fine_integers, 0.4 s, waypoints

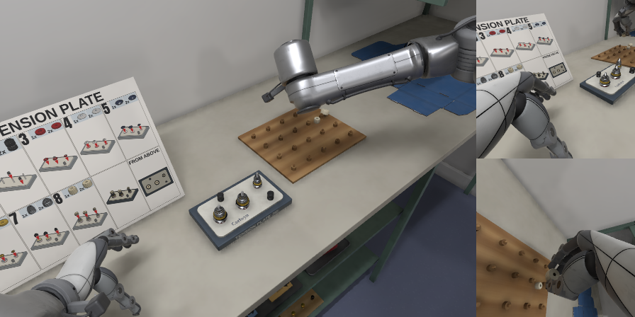R 642 -458 113, -18 -44 -88, 89 -45 5, 18, tips 16 35 134, 25 69 136, 6 68 135, -11 47 60. L 532 127 78, -6 -45 -89, -91 40 -14, 104, tips 9 10 133, 25 -112 135, 6 -113 135, -11 -113 131. Base. Camera 189 160 601, 56 -47 -68, -67 -74 -4
64152,-45780,11318,23846,14399,-5672,1755,1590,3452,13425,2546,6872,13566,638,6783,13521,-1126,4655,6006,53213,12704,7786,14850,-23641,5232,10370,877,991,13309,2488,-11246,13485,647,-11256,13531,-1136,-11328,13127,0,0,0

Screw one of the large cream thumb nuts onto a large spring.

60398,-31274,11766,21184,20345,-3479,248,1592,4273,13196,2458,6329,13401,638,6480,13414,-1071,4702,6033,53204,12670,7821,14855,-23650,5222,10370,877,991,13309,2492,-11246,13485,647,-11256,13531,-1140,-11329,13127,-2,-1,1
